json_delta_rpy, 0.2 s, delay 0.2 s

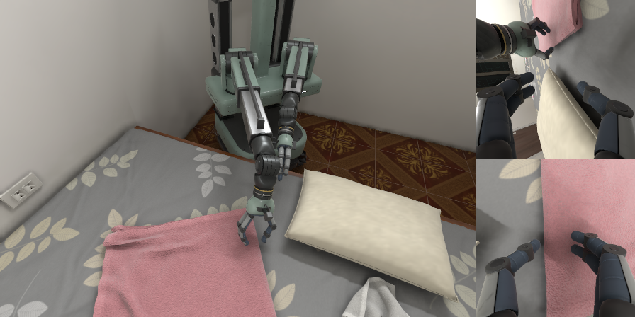R 783 -423 49, 44 -32 -84, -23 -94 24, 46, tips 0 -32 146, 12 31 147, -12 31 147. L 629 -248 118, 76 -49 -43, -36 23 -91, 65, tips 0 42 145, 12 -40 147, -12 -40 147. Camera 1068 -612 775, -63 28 -73, 39 92 1

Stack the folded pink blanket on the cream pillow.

{"right": {"position": {"x": -1.9, "y": 0.2, "z": -4.4}, "grip": 0.34, "thumb": {"thumb_x": 0.0, "thumb_y": 3.7, "thumb_z": -1.6}, "index": {"index_x": 0.0, "index_y": -2.8, "index_z": -1.7}, "middle": {"middle_x": 0.0, "middle_y": -2.8, "middle_z": -0.9}}}
